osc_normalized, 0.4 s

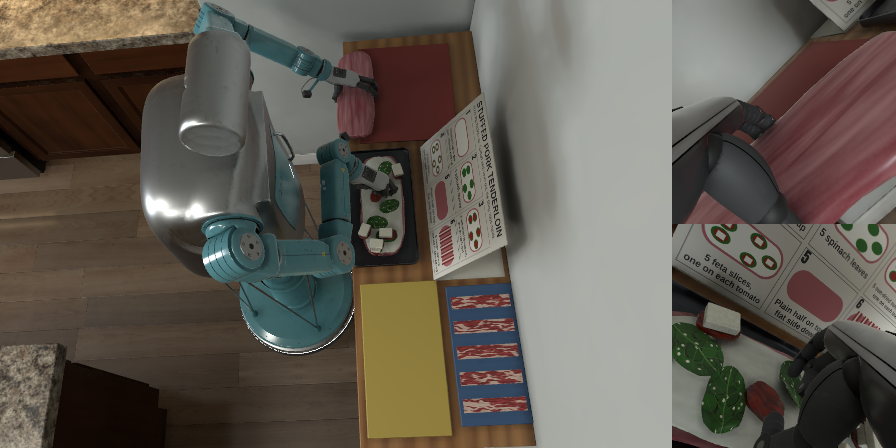R 345 63 911, 0 0 -100, 91 -42 0, 26, tips 16 18 106, 16 76 107, 6 44 74. L 332 430 862, 27 -6 -96, -95 16 -28, 96, tips 16 21 118, 22 -111 121, 2 -106 122. Base. Camera 288 -636 2367, -4 39 -92, 99 -11 -9

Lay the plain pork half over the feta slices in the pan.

[-0.003, 0.003, -0.124, 0.001, -0.001, -0.070, 0.45, 0.000, 0.000, 0.000, 0.000, 0.000, 0.000, 0.000, 0.000, 0.000, 0.000, 0.000, 0.000, 0.000, 0.000, 0.000, -1.00, 0.000, 0.000, 0.000, 0.000, 0.000, 0.000, 0.000, 0.000, 0.000, 0.000, 0.000, 0.000]
